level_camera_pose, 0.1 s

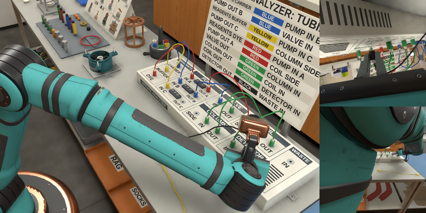R 254 673 581, 34 46 82, -92 0 39, 14. Camera 769, 0 65 76, 100 0 0
R563668395534546582408500539014

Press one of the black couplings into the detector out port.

R563669395534546582408500539000
